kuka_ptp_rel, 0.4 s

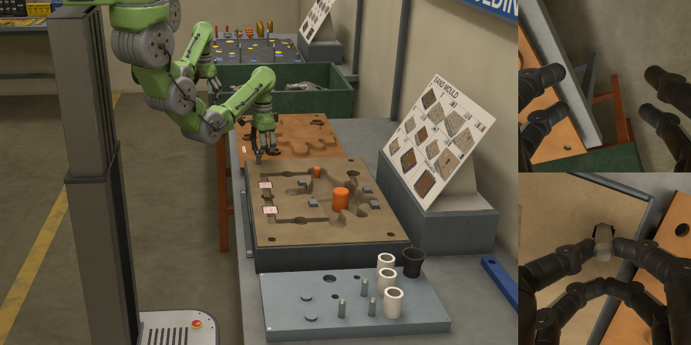R joints -51 29 3 76 128 137 69, 400 194 123, 1 1 -100, -34 94 0, 9, tips 18 -12 145, 18 12 145, -18 5 142, -18 -5 142. L joints 72 -24 75 62 62 -150 -28, 202 561 195, 0 0 -100, -95 32 0, 63, tips 18 39 147, 18 -39 147, -18 -39 147, -18 39 147. Torso joints 802. Base. Camera 262 -1553 891, 6 90 -43, 100 -7 0

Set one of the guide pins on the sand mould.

R: PTP_REL {A1 0.00, A2 0.10, A3 -0.21, A4 -0.18, A5 0.38, A6 -0.53, A7 0.37}
R: GRIP(12.6)
R: SET_thumb({thumb_x -0.1, thumb_y -30.8, thumb_z 15.6})
R: SET_index({index_x 0.5, index_y 41.9, index_z 27.3})
R: SET_middle({middle_x 0.0, middle_y 34.8, middle_z 23.4})
R: SET_ring({ring_x 0.0, ring_y -34.9, ring_z 23.4})
